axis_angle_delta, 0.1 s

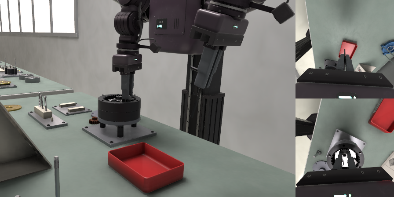R 392 99 128, 0 0 -100, 87 48 0, 16. L 460 428 222, 4 -26 -97, 99 14 0, 5. Base. Camera 855 725 293, -64 -74 -22, -76 65 4

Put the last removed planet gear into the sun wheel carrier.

right position: -0.1 0.1 -0.5; gripper: 0.0
left position: 0.0 0.0 0.0; gripper: 0.0
base: 0.0 0.0 0.0
